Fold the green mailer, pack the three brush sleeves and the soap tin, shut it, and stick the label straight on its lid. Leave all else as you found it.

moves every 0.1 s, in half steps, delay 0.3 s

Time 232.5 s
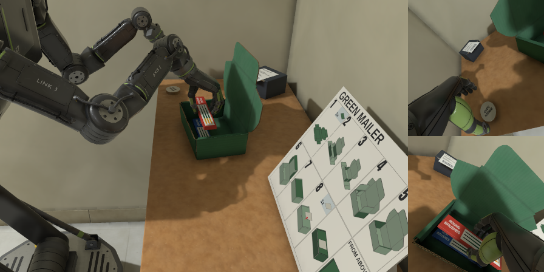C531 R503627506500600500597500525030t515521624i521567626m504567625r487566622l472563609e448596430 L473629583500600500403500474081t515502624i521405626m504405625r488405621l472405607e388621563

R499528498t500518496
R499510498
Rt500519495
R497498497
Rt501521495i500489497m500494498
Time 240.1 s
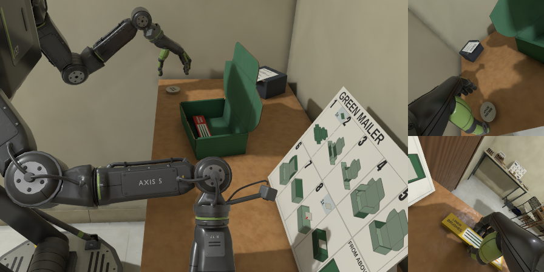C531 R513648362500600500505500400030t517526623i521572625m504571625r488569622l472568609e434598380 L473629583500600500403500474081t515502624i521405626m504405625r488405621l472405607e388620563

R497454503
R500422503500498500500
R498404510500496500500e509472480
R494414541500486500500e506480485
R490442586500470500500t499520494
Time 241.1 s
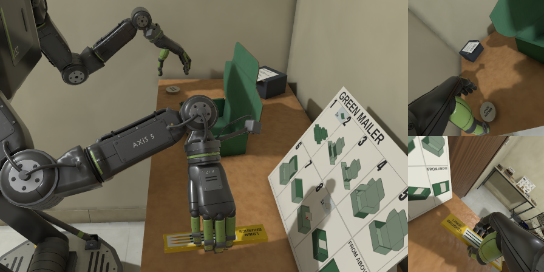C531 R511626383501600500530500405030t516525624i520571625m504570625r488569622l472567609e434595377 L473629583500600500403500474081t515502624i521405626m504405625r488405621l472405607e388621563

R490496634500452500500
R489498635501452502500
R489498635501452502500
R489496635502452499500e523504551
R486494635502452499500e523498554
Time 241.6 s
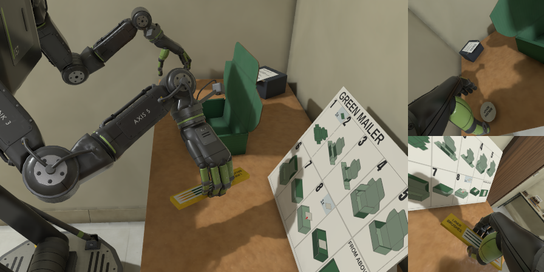C531 R509625420500600499569499428030t516525624i520571625m504570625r488569622l472567609e437599387 L473629583500600500403500474081t515502624i521405626m504405625r488405621l472405607e388621563

R486494635503452500500e522498559
R489494633503452500500e522496565
R489496633500452500500e521494568
R489496633500452500500e520488572
R490496634502452499500t498520494i500488497r500497499e518484573
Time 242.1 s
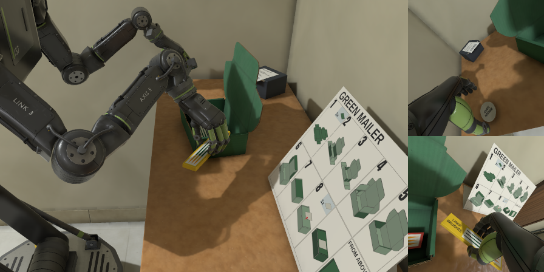C531 R506625458500600500594500466030t516525624i520571625m504570625r488569622l472567609e443600402 L473629583500600500403500474081t515502624i521405626m504405625r488405621l472405607e388620563

R490494634502452499500
R490496621503456500500
R491496597503464500500
R494496562502476499500
R498498523
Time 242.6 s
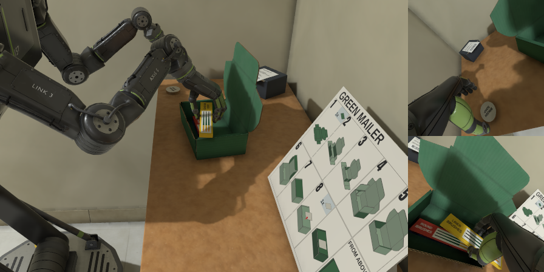C531 R504624491500600499600500507030t515525624i521571625m504570625r487569622l472567609e448597422 L473629583500600500403500474081t515502624i521405626m504405625r488405621l472405607e388621563

R500498500
hold
hold
hold
hold
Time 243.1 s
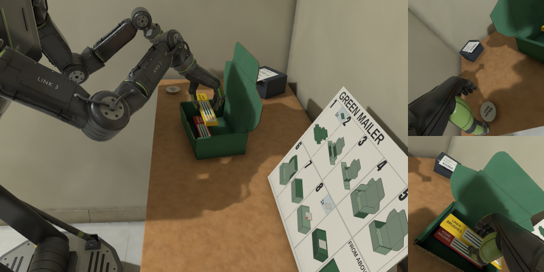C531 R503624507500600499597500526030t515525624i521571625m504570625r487569622l472567609e449594431 L473629583500600500403500474081t515502624i521405626m504405625r488405621l472405607e388621563

R499498496
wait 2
Rt500520495r500497499
hold
R497502497
R496522498
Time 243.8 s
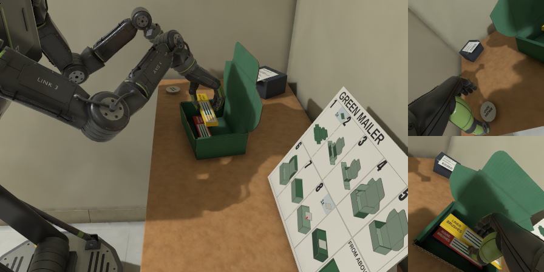C531 R503624506500600500597500525030t515525624i521571625m504570625r487569622l472567609e449594431 L473629583500600500403500474081t515502624i521405626m504405625r488405621l472405607e388621563

R493544498
R492558499
R494560499
R497550500
R499534498e494506499
